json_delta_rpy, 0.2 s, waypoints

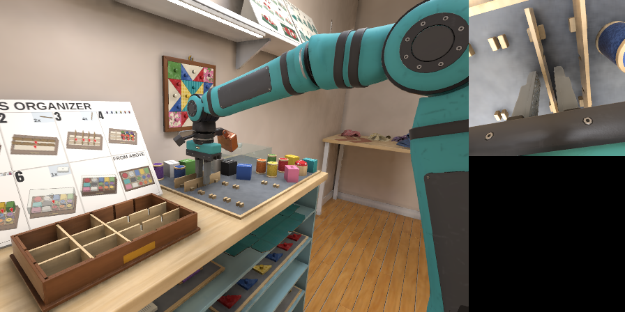R 666 -344 882, 0 0 -100, 93 -36 0, 20. Camera 365 355 1136, 27 -94 -22, -96 -28 4

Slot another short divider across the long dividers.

{"arm": {"position": {"x": 0.7, "y": 0.2, "z": 0.3}, "grip": 0.00}}
